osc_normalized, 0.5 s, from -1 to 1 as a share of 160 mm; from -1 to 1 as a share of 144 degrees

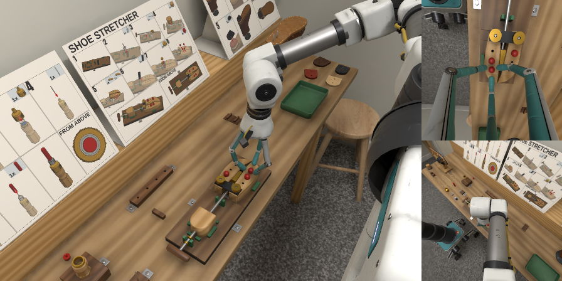R 345 -377 75, 2 -2 -100, 87 -48 3, 26, tips 0 -19 199, 17 10 200, -17 9 200. Base. Camera 105 273 835, 36 -63 -69, -87 -50 0

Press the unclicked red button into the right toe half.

[-0.001, -0.001, 0.008, 0.002, 0.002, 0.000, 0.78, 0.000, 0.029, 0.003, -0.022, -0.015, 0.003, 0.025, -0.008, 0.000, 0.000, 0.000, 0.000]
